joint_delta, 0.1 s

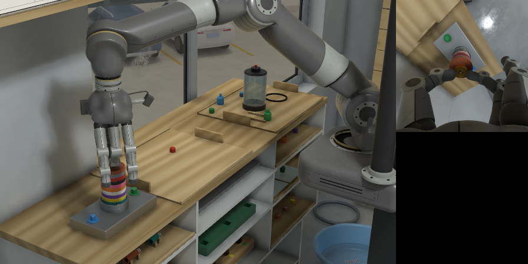R joints -34 44 38 64 -54 95 -102, 451 539 155, 0 0 -100, -78 62 0, 21, tips 0 -25 158, 30 95 176, 0 19 160, -30 99 175. Torso joints 664. Base. Camera -487 1555 812, 52 -76 -39, -82 -57 1

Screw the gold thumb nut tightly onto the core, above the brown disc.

R485496472495520498660485t500507497i500500500m500490495r500501499 B500500500
